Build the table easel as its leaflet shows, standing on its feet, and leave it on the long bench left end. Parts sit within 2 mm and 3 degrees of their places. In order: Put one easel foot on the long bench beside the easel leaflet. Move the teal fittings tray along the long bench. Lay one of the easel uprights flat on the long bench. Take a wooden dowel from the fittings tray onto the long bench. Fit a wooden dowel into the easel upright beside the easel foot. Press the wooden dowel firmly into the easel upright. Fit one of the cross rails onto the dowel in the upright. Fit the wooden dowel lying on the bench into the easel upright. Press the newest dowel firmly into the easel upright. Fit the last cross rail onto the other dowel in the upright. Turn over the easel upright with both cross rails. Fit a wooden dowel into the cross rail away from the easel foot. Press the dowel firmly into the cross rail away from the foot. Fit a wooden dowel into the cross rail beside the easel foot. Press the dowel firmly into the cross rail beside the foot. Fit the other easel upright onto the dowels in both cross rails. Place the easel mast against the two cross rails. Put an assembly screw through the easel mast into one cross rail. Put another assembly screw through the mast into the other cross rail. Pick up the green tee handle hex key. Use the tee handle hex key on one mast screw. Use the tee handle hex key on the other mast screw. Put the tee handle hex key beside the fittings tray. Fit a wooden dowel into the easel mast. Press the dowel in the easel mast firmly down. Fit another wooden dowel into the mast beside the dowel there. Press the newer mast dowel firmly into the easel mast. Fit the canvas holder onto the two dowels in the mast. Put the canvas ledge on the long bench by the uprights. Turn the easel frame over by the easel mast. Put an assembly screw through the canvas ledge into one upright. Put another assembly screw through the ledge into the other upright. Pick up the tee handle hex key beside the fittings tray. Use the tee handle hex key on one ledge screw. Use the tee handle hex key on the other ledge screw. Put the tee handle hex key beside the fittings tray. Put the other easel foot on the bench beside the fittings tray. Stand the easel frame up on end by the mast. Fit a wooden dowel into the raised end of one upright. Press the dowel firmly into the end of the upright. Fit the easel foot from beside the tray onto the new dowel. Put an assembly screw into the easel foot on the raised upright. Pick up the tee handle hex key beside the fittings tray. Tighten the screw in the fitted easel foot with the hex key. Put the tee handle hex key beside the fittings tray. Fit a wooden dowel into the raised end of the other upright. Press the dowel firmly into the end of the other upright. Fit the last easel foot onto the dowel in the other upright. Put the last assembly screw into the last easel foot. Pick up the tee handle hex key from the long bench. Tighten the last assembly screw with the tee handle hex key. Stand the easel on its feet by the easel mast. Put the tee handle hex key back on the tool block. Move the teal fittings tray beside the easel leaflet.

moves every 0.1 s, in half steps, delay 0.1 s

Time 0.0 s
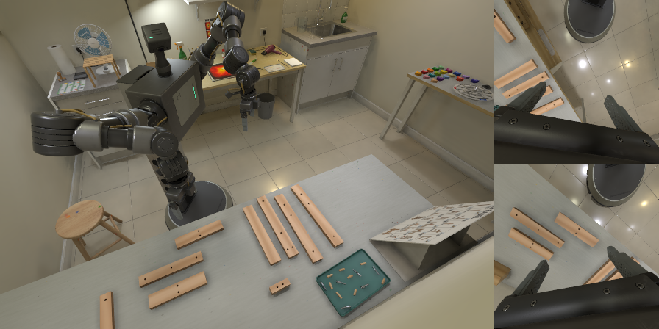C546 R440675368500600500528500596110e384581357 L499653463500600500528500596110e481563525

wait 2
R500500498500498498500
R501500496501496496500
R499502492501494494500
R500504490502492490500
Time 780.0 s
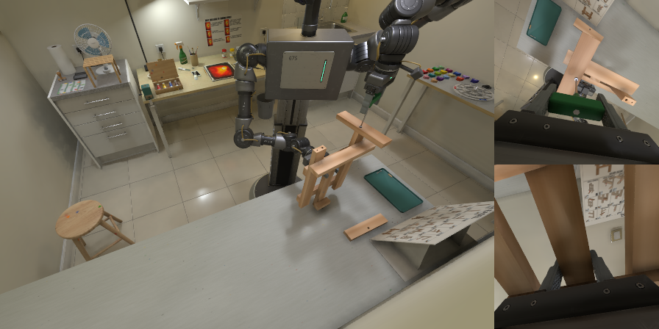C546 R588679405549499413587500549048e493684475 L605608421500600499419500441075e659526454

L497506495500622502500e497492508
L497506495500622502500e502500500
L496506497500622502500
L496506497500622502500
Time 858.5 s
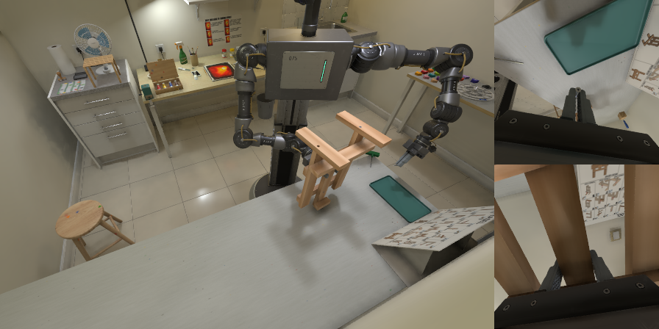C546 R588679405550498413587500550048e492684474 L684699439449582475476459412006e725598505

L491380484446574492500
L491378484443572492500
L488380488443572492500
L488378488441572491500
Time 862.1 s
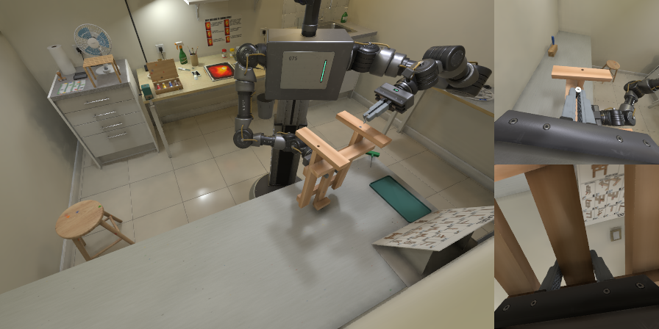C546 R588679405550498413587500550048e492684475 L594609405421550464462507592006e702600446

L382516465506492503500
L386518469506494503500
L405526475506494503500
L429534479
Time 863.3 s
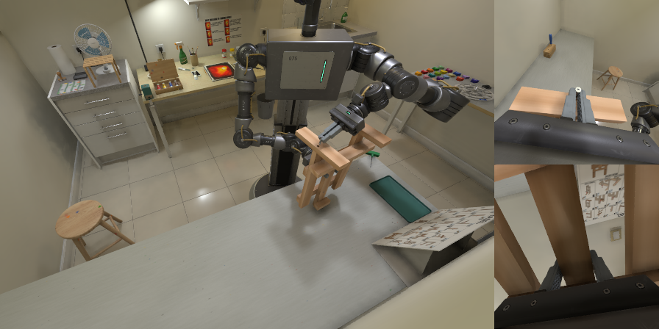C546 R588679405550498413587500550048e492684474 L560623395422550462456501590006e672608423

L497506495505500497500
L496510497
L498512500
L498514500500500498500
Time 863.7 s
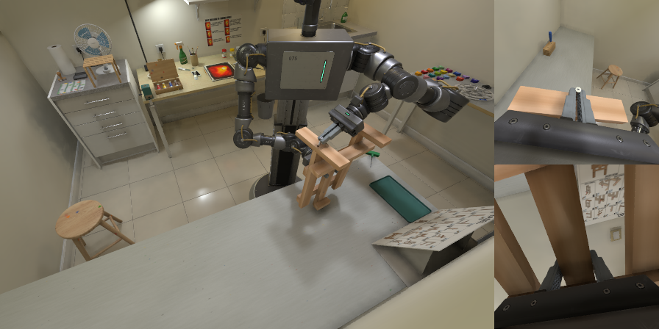C546 R588679405550498413587500550048e492684474 L560624395423552463456499590006e671608422

L498512500
L498510500
L500508500
hold
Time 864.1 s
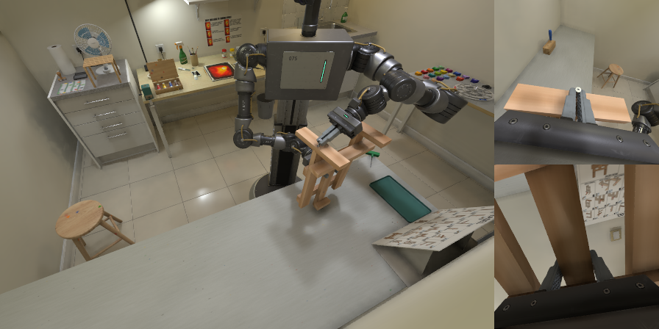C546 R588679405550498413587500550048e492684475 L560626395423552463456500590006e671609422

hold
hold
L500502498500500500522
hold
hold
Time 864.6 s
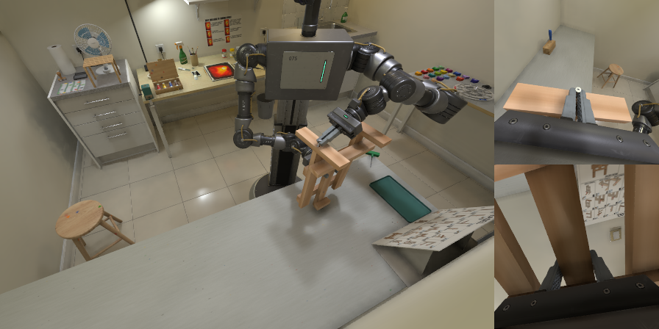C546 R588679405550498413587500550048e492684474 L560626395423552463456500590014e671609422

hold
hold
hold
L500494500
L500486500
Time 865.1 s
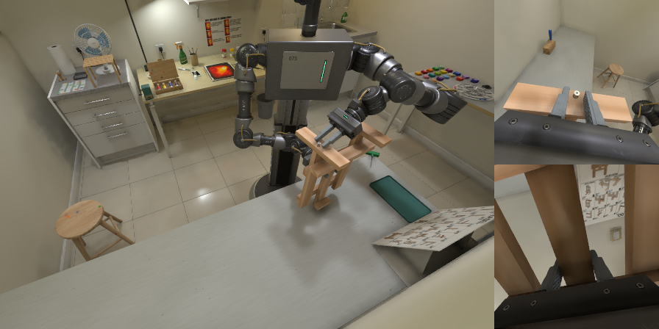C546 R588679405550498413587500550048e492684474 L560626395423552463456500590028e671609422

L502470500
L508454499
L528448505
L561454511500498502500
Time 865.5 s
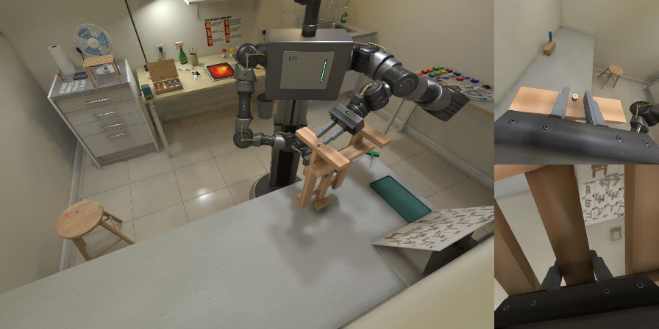C546 R588679405550498413587500550048e492684474 L560621395423552463456500590028e671605422

L594462521
L617468527500496502500
L627472531
L627476531498496502500
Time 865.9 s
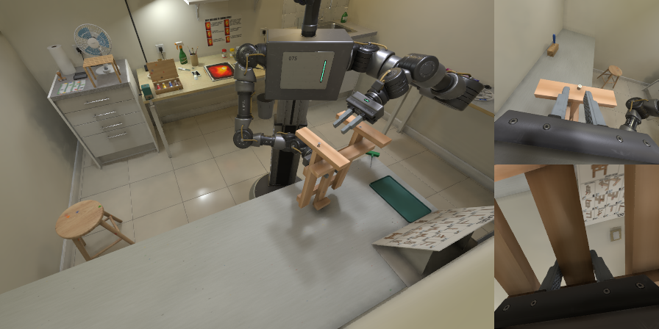C546 R588679405550499413587500550048e492684474 L576613399423551461455500589028e686600431

L623478528
L623476528500498502500
L623478528500498502500
L621482528501498506500
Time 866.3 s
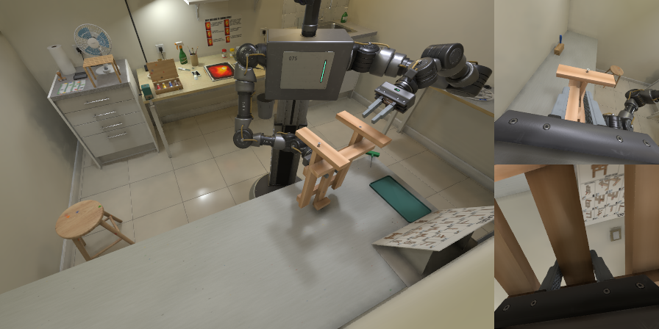C546 R588679405550498413587500550048e492684474 L601608405424550459453500588028e707599452

L615500529503500515500
L606522531508502526500
L596546533509504538500
L588564532513506551500
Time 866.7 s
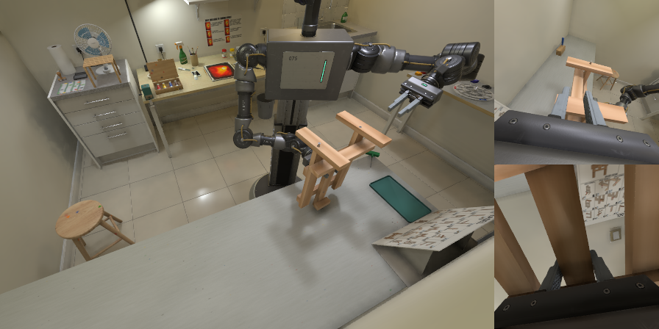C546 R588679405550499413587500550048e492684474 L626609412418541460453491588028e723597491

L584574531514506557500e510468601
L586580530516506560500
L586582532514506557500
L583586537513504551500
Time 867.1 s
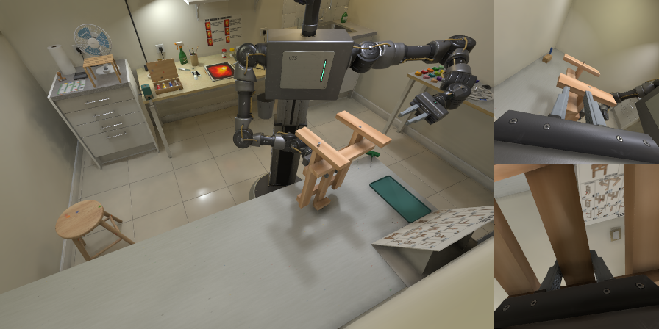C546 R588679405550498413587500550048e492683474 L641621418407515466463470588028e724593505

L573590546509498540500
L559592555504490523500
L546594563499482506500
L536598571495476493500
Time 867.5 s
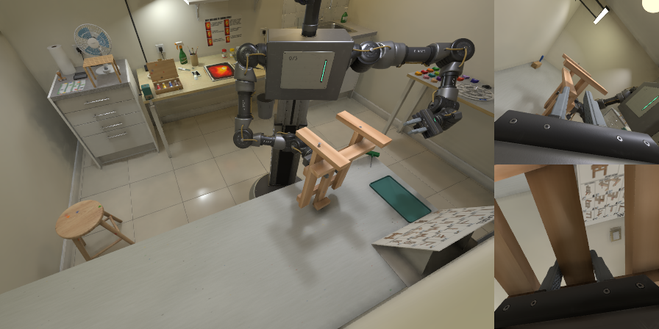C546 R588679405550499413587500550048e492683474 L658640429407491463470456585028e725597504

L531602575492474486500
L531606577493472482500
L532604573493472482500
L529602574493472482500
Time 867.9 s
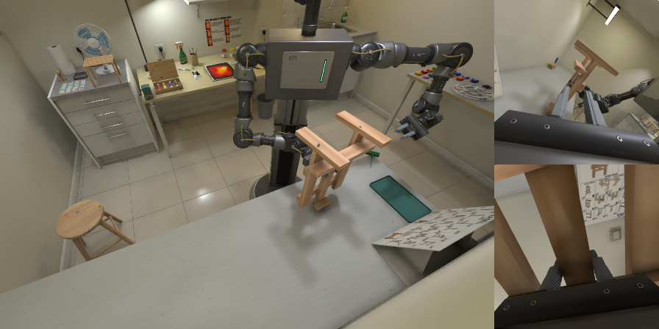C546 R588679405550498413587500550048e492683474 L664657442414497449454463580028e725598504

L523586563495478485500
L515558543495486491500
L508534524497492495500
L507526516499492496500
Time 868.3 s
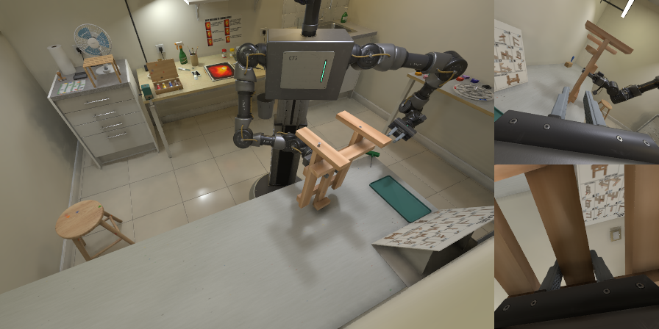C546 R588679405550499413587500550048e492683474 L669674454423502436438472573028e724609500

L507526516499492496500
L507526516499494496500e497528506
L507526518499494496500e498526520
L507526518499492496500e498522524
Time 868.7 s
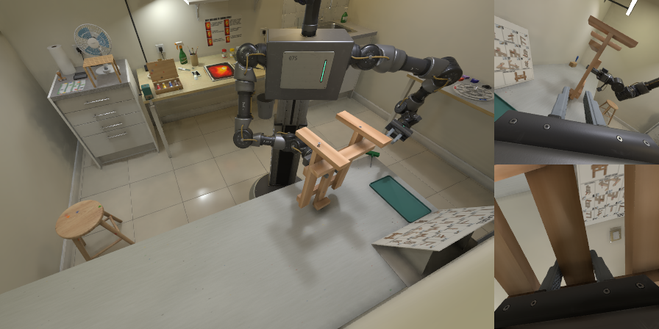C546 R588679405550499413587500550048e492684474 L670679458426504432434475571028e723614499

L509528520497492495500e497524530
L512532524497490495500e495528540
L515540529497490493500e493532550
L517540531497488491500e491532549
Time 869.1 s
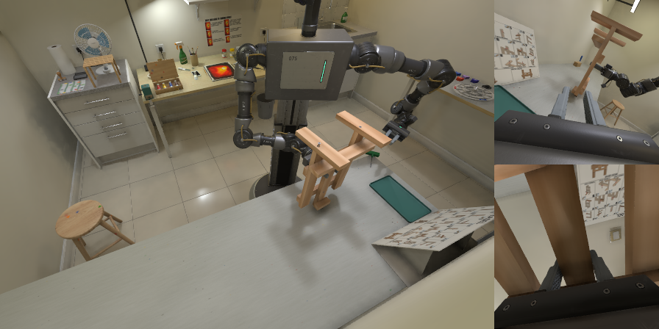C546 R588679405550499413587500550048e492684474 L672685463431505428429478567028e722621508

L515542531497488491500e489534549
L518550538497484491500e483544562
L525572555494478487500e467564592
L532588571493474484500e450576623
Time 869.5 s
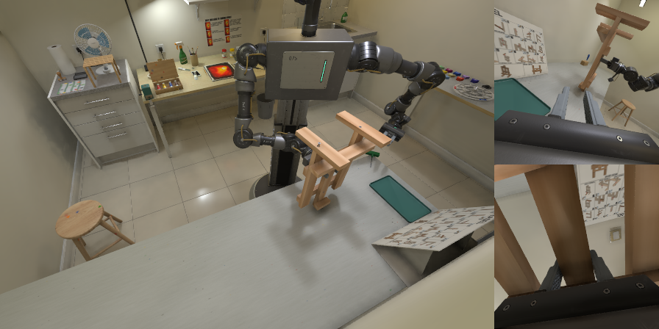C546 R588679405550499413587500550048e492683474 L676695470438507422422485560028e718630521

L533594579493472482500e431582636
L532592573495474485500e414580629
L524586557494480487500e406582605
L518584538497486491500e405582577
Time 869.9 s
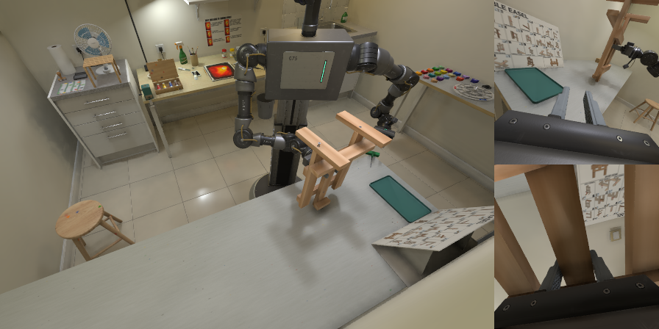C546 R588679405550498413587500550048e492684474 L682711483452509413412495548028e707642541

L511580518499490494500e412576547
L507566507e429562524
L502546500e454544508
L500526498e478524500
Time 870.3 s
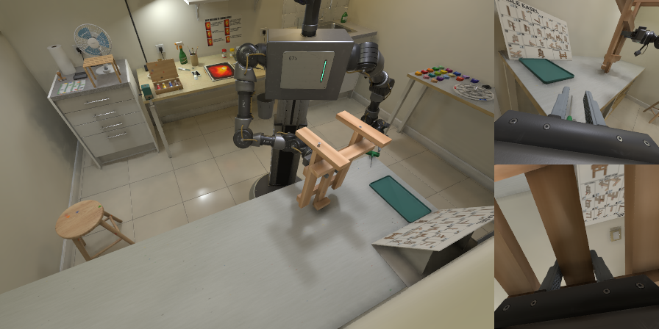C546 R588679405550499413587500550048e492684474 L685727489459509409409500541028e687659552

L500512498
hold
hold
hold
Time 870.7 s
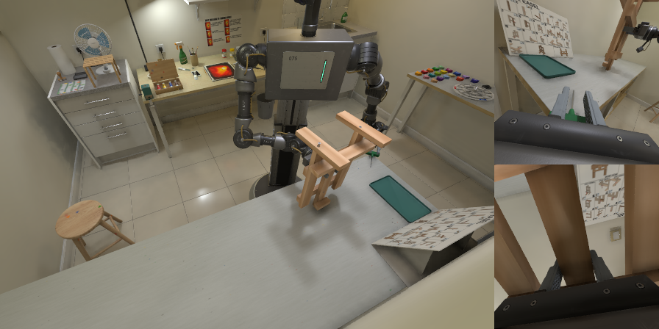C546 R588679405550499413587500550048e492684474 L685729489459509409409500541028e686661552

L500500500500500500540
L500500500500500500540
L500500498500500500540
L500500498500500500540
L500500498500500500536
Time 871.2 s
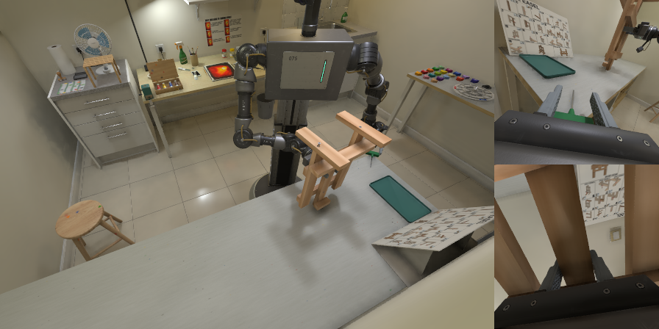C546 R588679405550499413587500550048e492684474 L685729489459509409409500541068e686661552

hold
hold
hold
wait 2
L498512498
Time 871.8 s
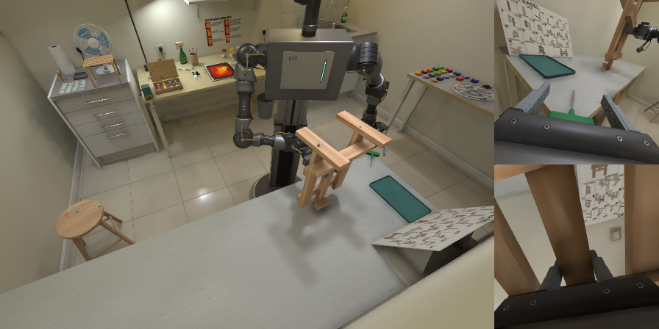C546 R588679405550499413587500550048e492684474 L685729489459509409409500541097e686661552

L497524495500502502500
L497530495
L498530498
L500528498
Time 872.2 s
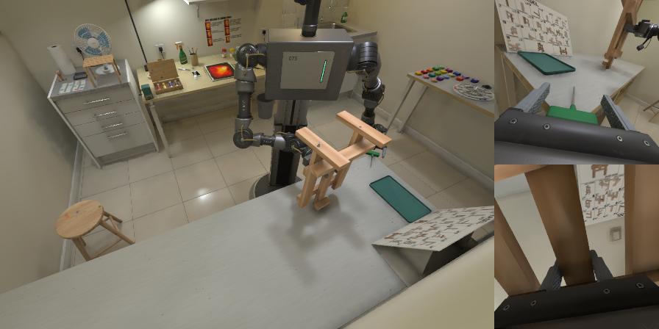C546 R588679405550499413587500550048e492684474 L684734488458509410409499542097e681667550

L500524498
L500518498
L500512500
hold
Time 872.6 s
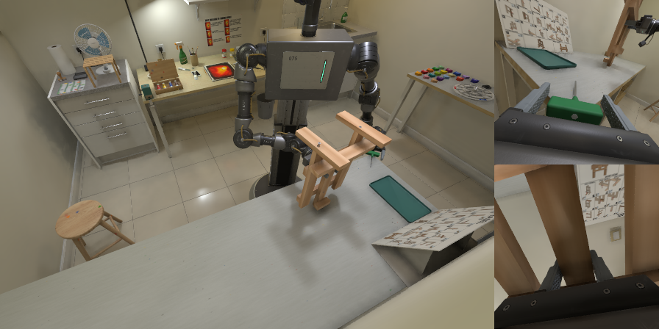C546 R588679405550499413587500550048e492684474 L684738488458508410409500542097e677671548

hold
hold
L498500500502500500460
L500500500502500500460
L500500500500500500460
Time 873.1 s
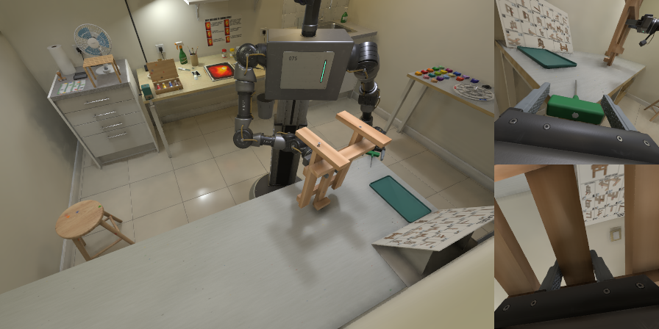C546 R588679405550499413587500550048e492684474 L684738488458509410409499542087e677671548

L500500498500500500460
L500502498500500500490
L500502498500500500490
L500500498500500500490
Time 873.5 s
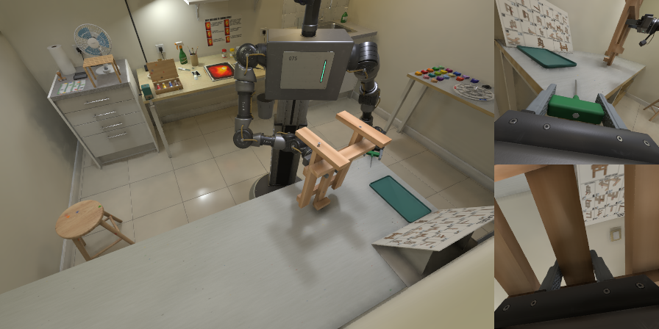C546 R588679405550499413587500550048e492684474 L684738488458509410409499542075e677671547

hold
hold
hold
hold
L502492498
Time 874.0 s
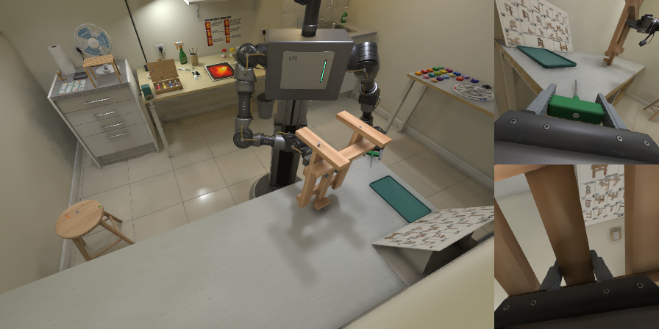C546 R588679405550499413587500550048e492684474 L684738488458509410409499542075e677671547

L502480498
L500458498
L498440498500502502500
L491428492503506509500
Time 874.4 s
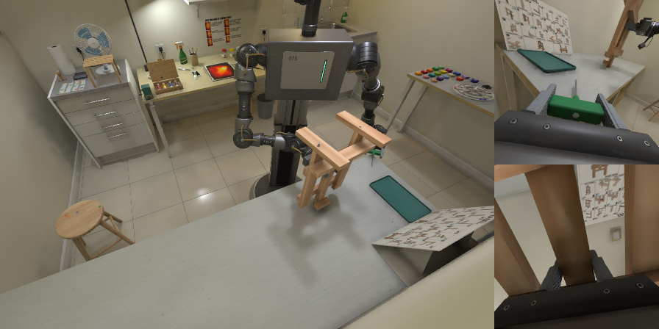C546 R588679405550499413587500550048e492684474 L684733488458509410409499542075e681667549

L480422484505512517500
L466420472511522530500
L454416459517532542500
L447414454524538547500
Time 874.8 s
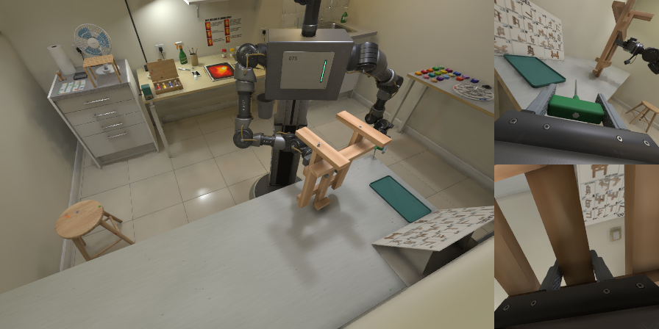C546 R588679405550498413587500550048e492684474 L680718484448507415415484550075e698650548

L446412452530542548500
L448412452534544547500
L448410452537546545500
L443410453539546544500
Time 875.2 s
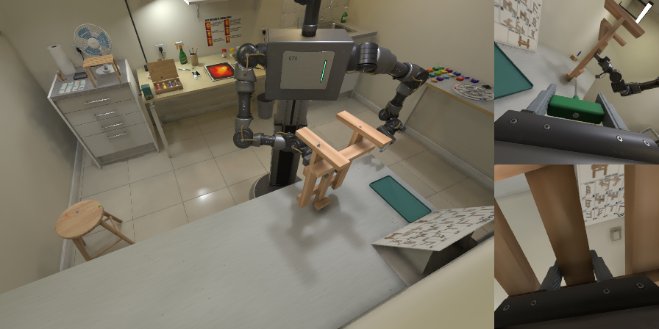C546 R588679405550499413587500550048e492684474 L669701475425502434442448563075e715634532

L441414455540546540500
L443414453543548534500
L450414452545548530500
L452412453546550526500
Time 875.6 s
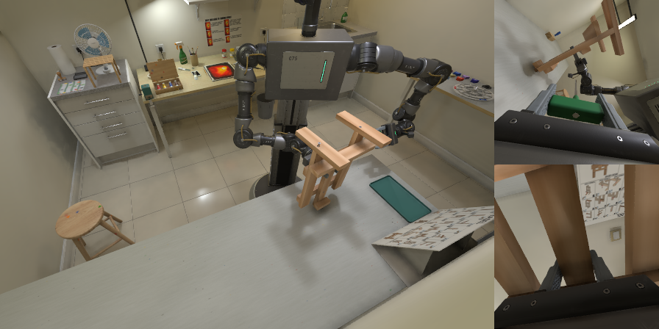C546 R588679405550499413587500550048e492684474 L657682465407495463483417554075e723617509

L453410455549550523500
L453410457550550517500
L453412457549550513500
L455418457547548508500
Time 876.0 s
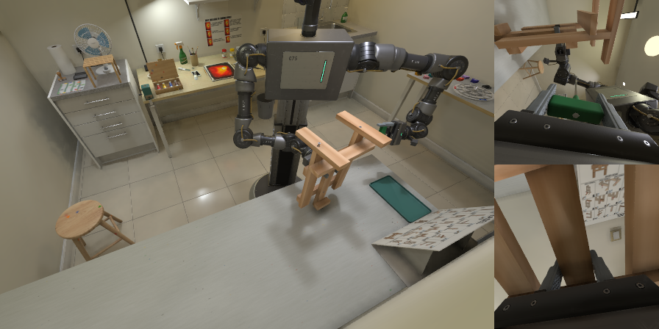C546 R588679405550499413587500550048e492684474 L649666457401490490506404528075e724609499

L461426458544546506500
L464430461540544501500
L468432464537540498500e485576483
L470432464536538494500e479576460
